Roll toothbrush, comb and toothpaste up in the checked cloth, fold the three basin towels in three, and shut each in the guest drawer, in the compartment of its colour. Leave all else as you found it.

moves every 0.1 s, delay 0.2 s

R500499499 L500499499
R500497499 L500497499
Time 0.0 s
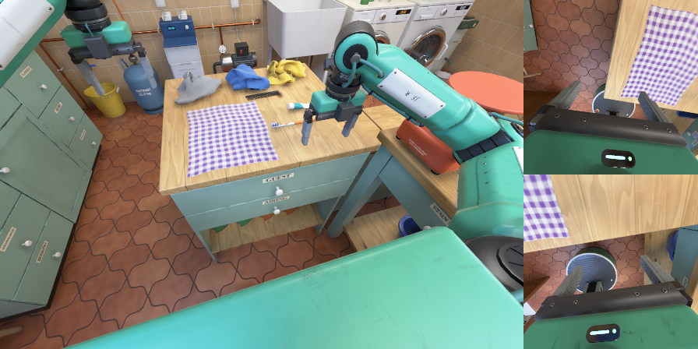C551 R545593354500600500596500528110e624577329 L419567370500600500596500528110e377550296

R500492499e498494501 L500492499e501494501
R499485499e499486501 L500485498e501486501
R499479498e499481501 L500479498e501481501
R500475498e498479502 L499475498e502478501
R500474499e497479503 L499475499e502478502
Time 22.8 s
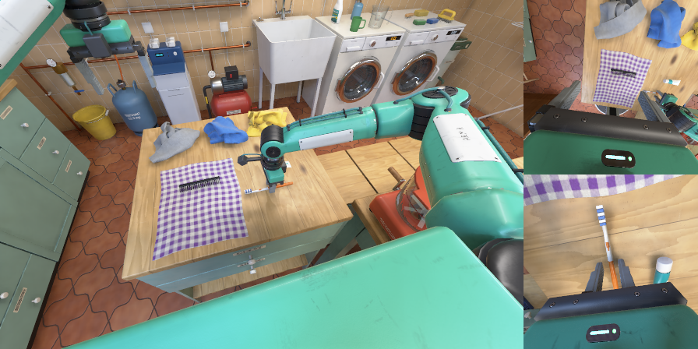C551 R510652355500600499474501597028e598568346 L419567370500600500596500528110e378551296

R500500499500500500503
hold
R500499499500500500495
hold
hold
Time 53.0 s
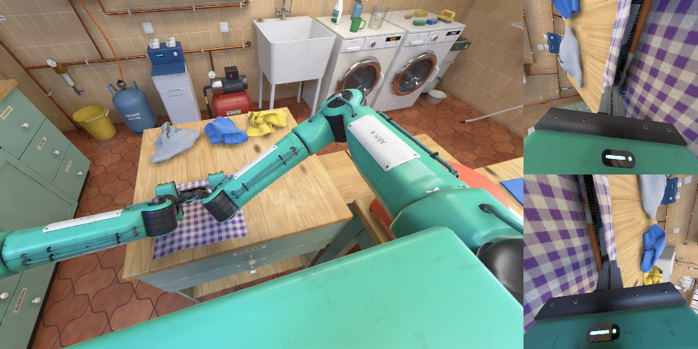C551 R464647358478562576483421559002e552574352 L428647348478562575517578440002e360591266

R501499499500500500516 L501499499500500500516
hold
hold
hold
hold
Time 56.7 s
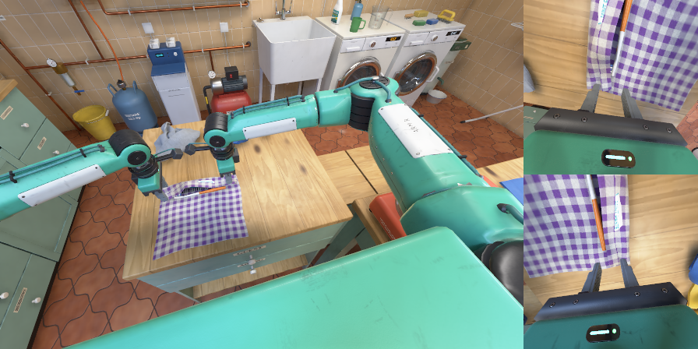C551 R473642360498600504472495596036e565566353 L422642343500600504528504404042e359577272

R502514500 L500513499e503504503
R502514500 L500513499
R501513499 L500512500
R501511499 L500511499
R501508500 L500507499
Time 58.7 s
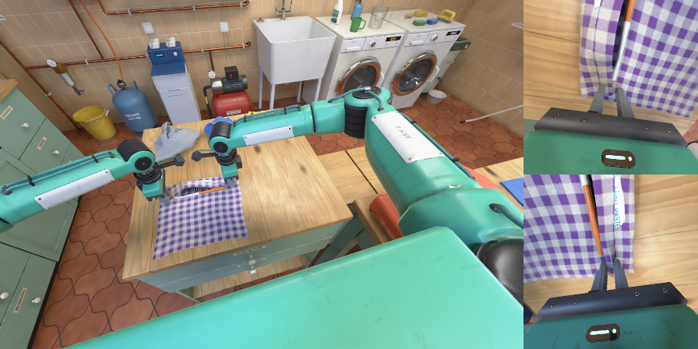C551 R474653361500600499472500596011e563572353 L420652343501600500528499404017e360581273

R500499500501500500497
R501499500500500500500 L501499499500500500496
R501499499500500500497
L501499499500500500497
hold
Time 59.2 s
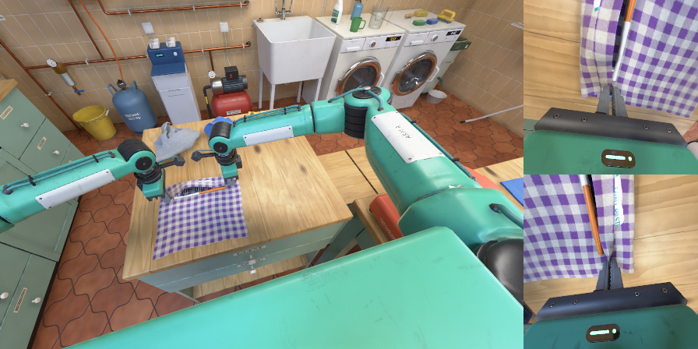C551 R474652361500600500472500596002e563571353 L420652343500600499528499404006e360581273

R501500500500500500504
hold
R501499499
hold
hold
hold
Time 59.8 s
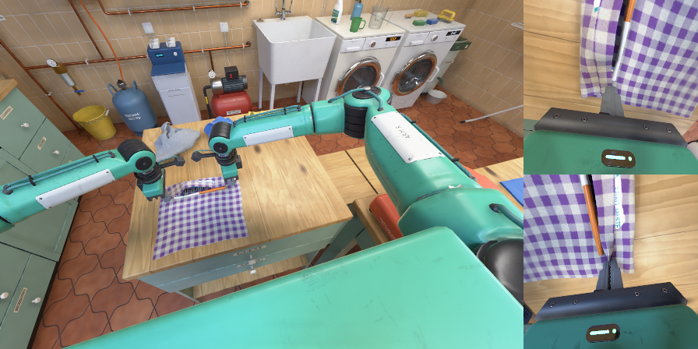C551 R474653361500600500472500596002e563572353 L420652343500600499528499404000e360581273

hold
L500498500501500500536
L500497500
L500496500500500500500
L501496501
L501498502
L500499502
L500500502
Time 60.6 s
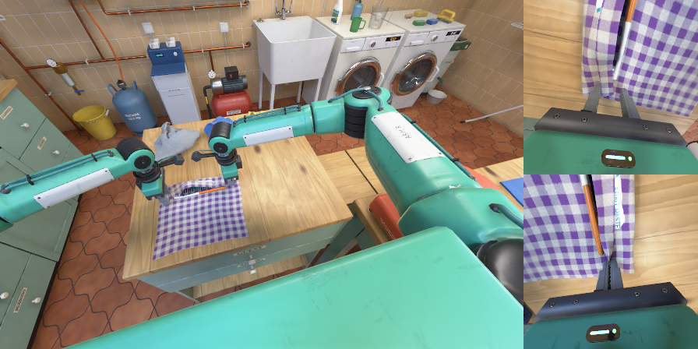C551 R474653361500600500472500596002e563572353 L420651343501600500528500404036e360580273

hold
L501500500
hold
hold
hold
hold
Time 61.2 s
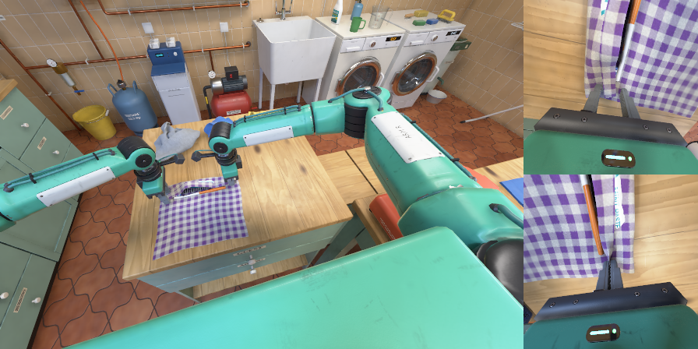C551 R474653361500600500472500596002e563572353 L420652344501600500528499404036e361581274

hold
L500500500
L500502500
L501503499
L501502499
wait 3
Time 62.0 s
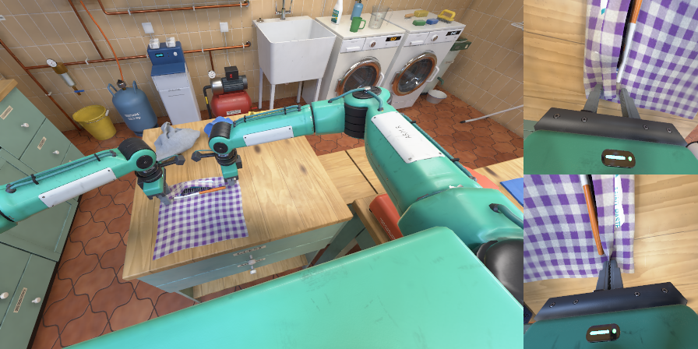C551 R474653361500600500472500596002e563572353 L420653345501600500528499404036e361581274

L501500499500500500495
hold
L500499499500500500495
hold
L501499499500500500495
L501499499
L501499499500500500495
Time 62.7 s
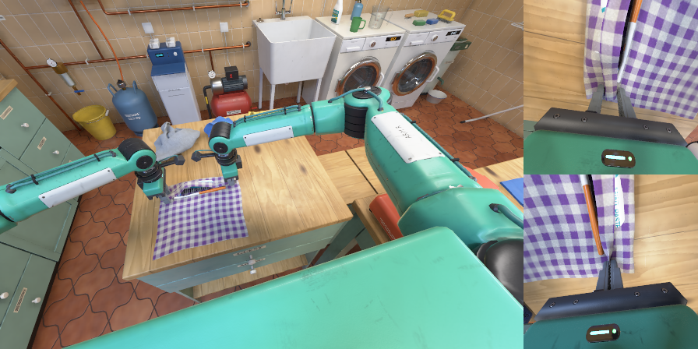C551 R474653361500600500472500596002e563572353 L420653344501600500528499404027e361581274

hold
L501499499500500501495
hold
L501499500500500500497
hold
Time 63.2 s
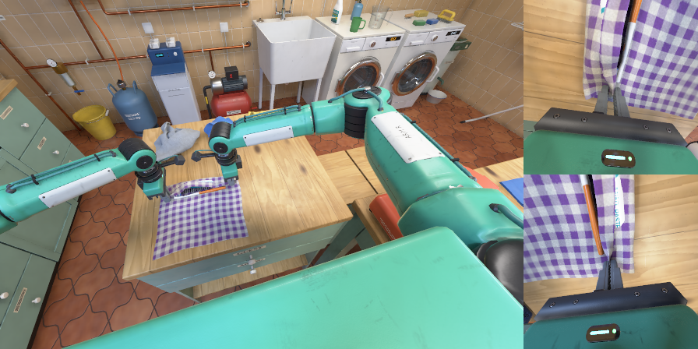C551 R474653361500600500472500596002e563572353 L420653344500600499528499404012e361581274

L501499499500500500497
hold
hold
L500501499
L500501499500500500497
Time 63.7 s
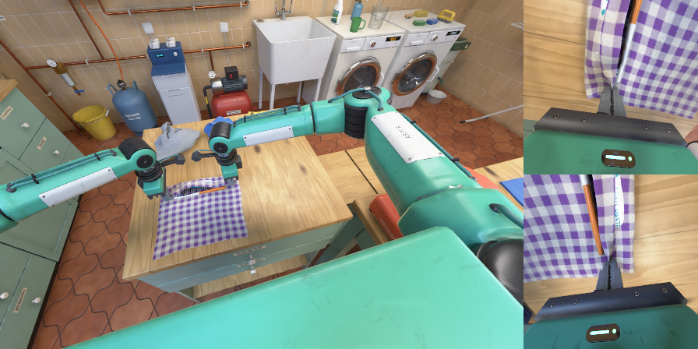C551 R474653361500600500472500596002e563572353 L420653345500600499528499404003e361581274

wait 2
L500502498500500500504
hold
R500498499 L500501498
R501497498 L500499498
R501494498 L501495497
R502491497 L501492496
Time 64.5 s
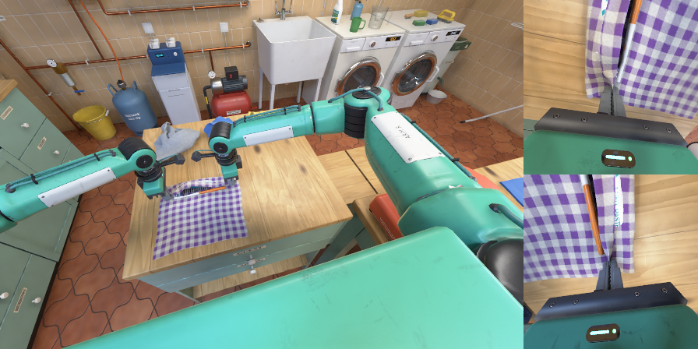C551 R474652361500600500472500596002e563572353 L420652345500600500528500404003e361581274

R502490496 L501490496
R503491495 L501490495
R503492495502500501500 L502492494502500501500
R503494493503500501500 L502494493504500501500
R503496491504500501500 L502496491504500501500
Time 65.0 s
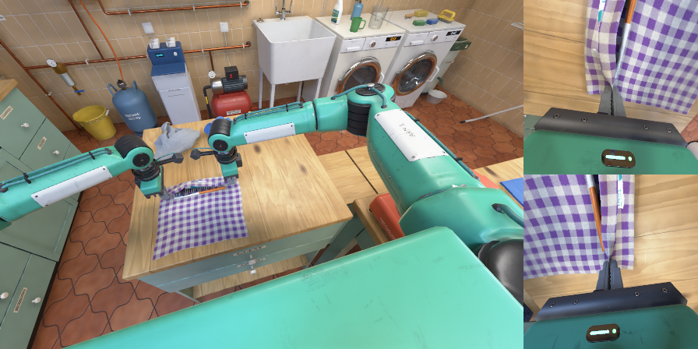C551 R475649359500600500472500596002e565570353 L420649343500600500528500404002e360580273

R503497491505500502500 L502497490504500501500
R504498491505500502500 L503498491505500501500
R504498491505500501500 L503498491505500501500
R504498492504500501500 L502497492505500502500e496496495
R503498493503500501500 L502498494
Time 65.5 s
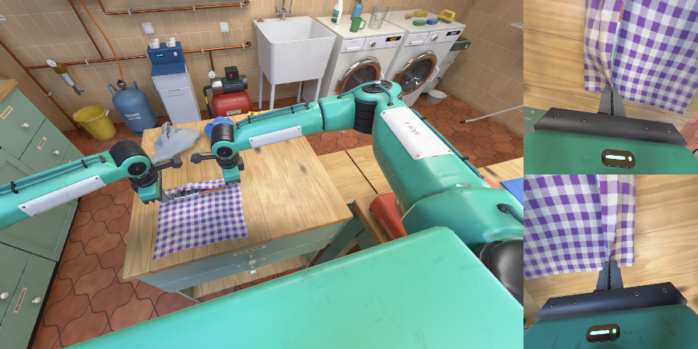C551 R476647355497600508472492596002e568568353 L421647339499600508528508404002e357579269

R502499496 L502498496502500501500
R501500498501500500500
hold
hold
R501499499
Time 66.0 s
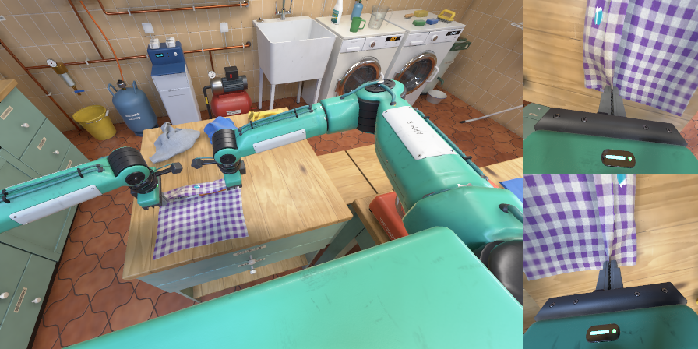C551 R477647353496599513472487595002e569568353 L421647336496599513528514405002e355578267

hold
hold
hold
hold
hold
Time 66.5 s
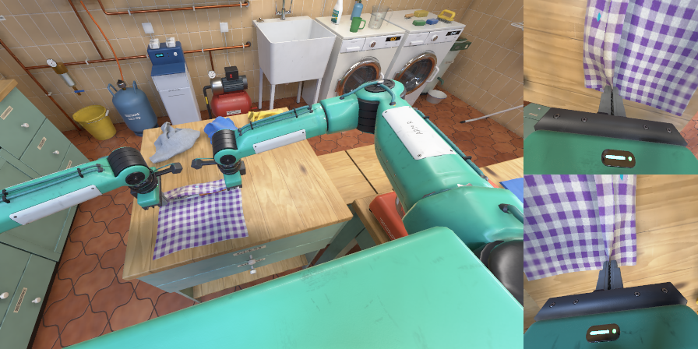C551 R477647353496599513472487595002e569568353 L421647336496599513528514405002e356578267

R502500498502500501500 L501500497501500500500
R502501495503500501500 L502501495503500501500
R503502492504500501500 L502502493504500501500
R504503492505500501500 L502503491505500502500
R504504492505500502500e501499500 L502504491506500502500
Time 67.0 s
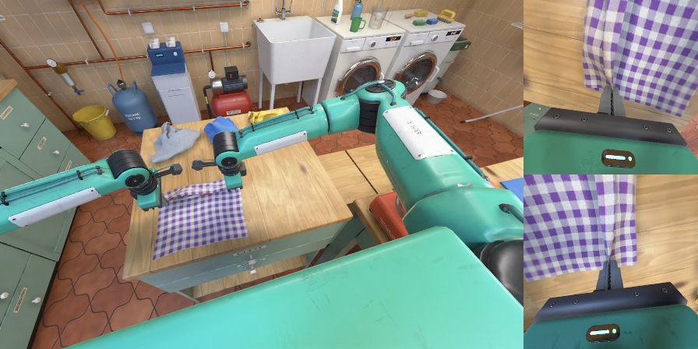C551 R477647352495599515472484595002e569568353 L422647335496599515528515405002e355578266

R503505492505500502500e499500500 L503505491505500502500
R502507493504500501500e500504500 L503506493504500501500
R502508494503500501500 L503507495503500501500
R501507496503500501500 L502507497503500501500
R501505497 L502505497
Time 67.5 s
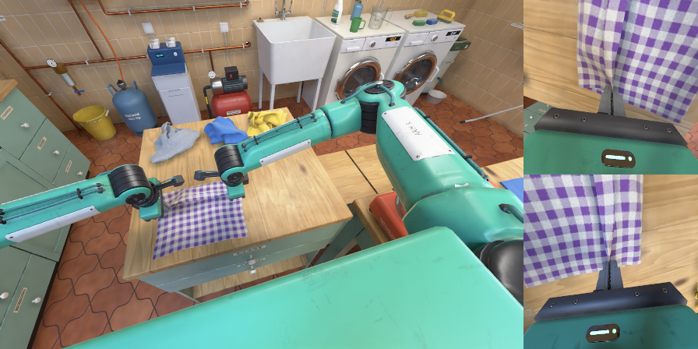C551 R479650348493597524473475593002e569569353 L423650332493597523527524407002e354580262

hold
L501500499
hold
hold
R501499500498500499500 L501500500498500499500
R500499501496500499500 L500500502496500499500
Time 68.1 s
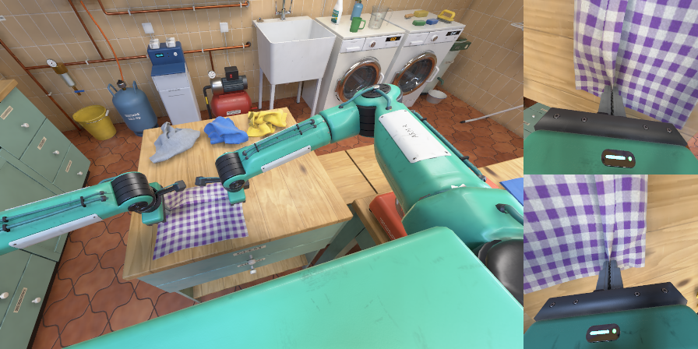C551 R479652347492596526473473592002e569570353 L423652331493596526527527408002e354582262

R499499503494500499500 L500500503494500498500
R500500504492500498500 L499501504492500498500
R500499504493500498500 L499500504493500498500
R500499503495500499500 L500500503495500498500
hold
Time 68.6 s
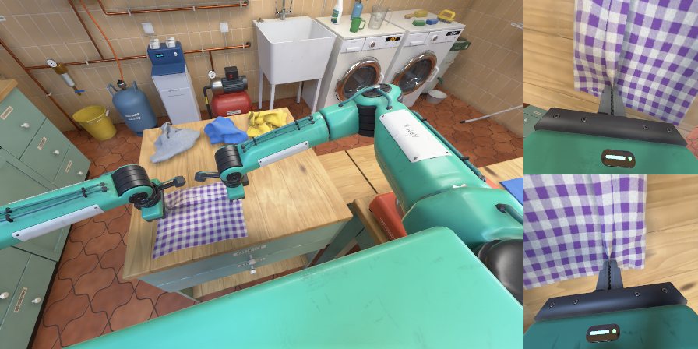C551 R478652349495598518472482594002e569570353 L423652332495598518527518406002e355581264

hold
hold
R500499499500500499514 L500500500500500500515
R500498500500500499512 L500499500500500500512
R501498500
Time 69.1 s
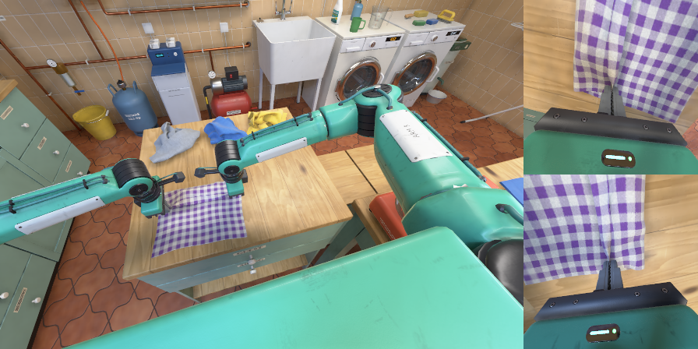C551 R478652349496599513472486595002e569570353 L423652333497599513528514405002e355581265

hold
hold
hold
hold
hold
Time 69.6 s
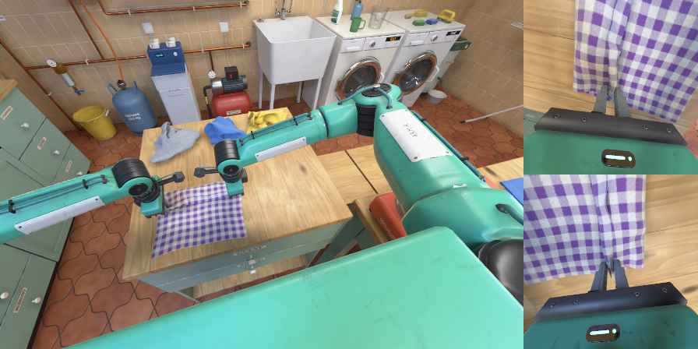C551 R478652349497599513472486595014e569570353 L422652333497599513528514405014e355581265

hold
R500496499500500501500 L501496499
R500493498499500501500 L501493499499500499500
R501489499498500502500 L501489499499500498500
R501486500498500502500 L501486498499500497500
R500484500497499503500 L502483500499500496500
R497484501496499504500 L502483503499500495500
R492484504494500506500 L503484507498501492500
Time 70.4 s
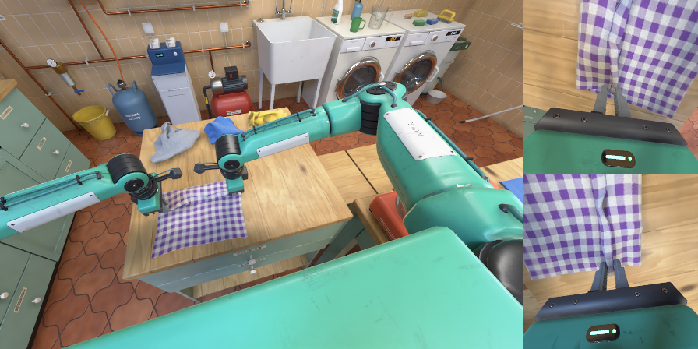C551 R478648349494599511472488595014e571568353 L423648333500599512528512405014e354579264

R487485507493500507500 L505485512498501490500
R484486510492499509500e501500500 L507486515498500489500
R484486510492499509500e501502500 L508486516498500488500e503498506
R487488508494500507500 L506488513499501490500
R492492505496500505500 L504491509499501494500
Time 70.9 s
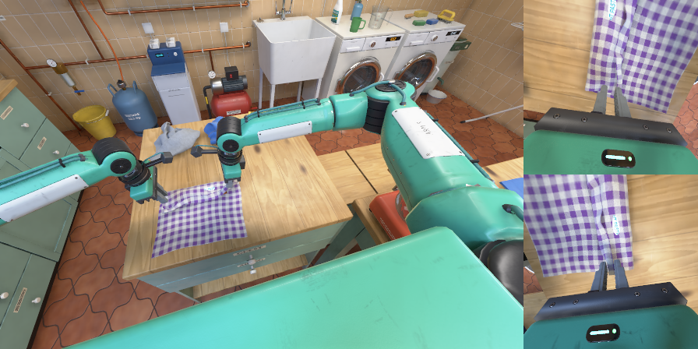C551 R473640352483599499472496596014e573567353 L425640338515598509528504404014e354577264

R496495502498500503500 L503496503499500497500
hold
hold
hold
hold
